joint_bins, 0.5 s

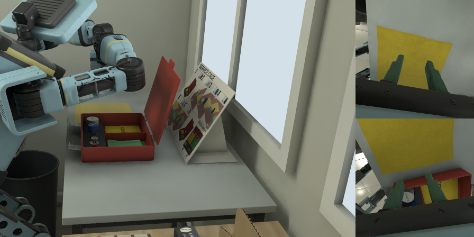R joints 132 13 -82 98 -78 99 20, 445 3 975, 0 0 -100, 92 -39 0, 43. L joints 131 38 -82 98 99 -103 -52, 523 187 976, 0 0 -100, 92 -39 0, 44. Torso joints 334. Base. Camera -305 -1575 1533, 55 76 -36, 83 -56 7

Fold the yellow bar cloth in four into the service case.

115 128 118 132 114 117 129 100 113 133 124 136 115 140 127 102 128 128 128 128
